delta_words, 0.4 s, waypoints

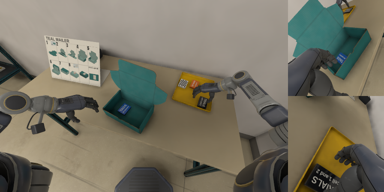R 372 601 448, 0 100 0, -88 0 47, 75, tips 15 2 125, 21 92 125, 4 92 126, -13 92 122, -27 92 108. L -262 473 259, 10 99 7, -82 12 -56, 76, tips 15 -1 124, 21 -92 125, 4 -93 125, -13 -92 121, -28 -94 107. Base. Head 0 52. Camera 1492, 0 79 61, 100 0 0

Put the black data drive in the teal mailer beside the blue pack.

R right 4 down 1 near 3 close 4t500503500i500496500m500497500r500496500l500499500 L open 1t500500500i500500500m500500500r500500500l500501500 B500500500
